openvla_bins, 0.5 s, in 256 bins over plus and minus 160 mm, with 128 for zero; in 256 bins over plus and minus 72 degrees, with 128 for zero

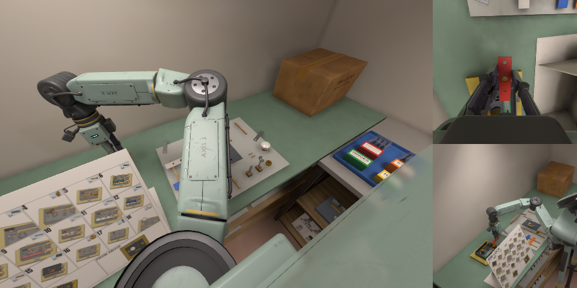R -349 43 555, 13 73 67, 43 56 -71, 26. Base. Head -30 48. Camera 543, 0 -67 -74

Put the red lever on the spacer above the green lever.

62 164 104 123 120 126 42 128 128 128 128 128
